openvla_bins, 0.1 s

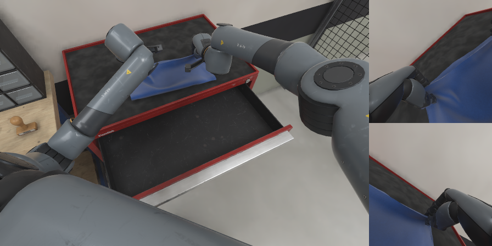R 44 -276 763, -11 4 99, -18 -98 2, 0, tips 16 40 124, 24 51 125, 6 51 126, -13 48 121. L -174 -185 705, -1 54 84, 34 79 -51, 0, tips 16 -37 124, 24 -50 125, 6 -50 125, -13 -47 121. Camera 1494, 0 -53 -85

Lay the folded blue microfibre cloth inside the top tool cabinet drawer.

128 128 129 128 128 128 0 128 128 128 128 128 128 128 128 128 128 128 128 128 128 129 128 128 128 0 128 128 128 128 128 128 128 128 128 128 128 128
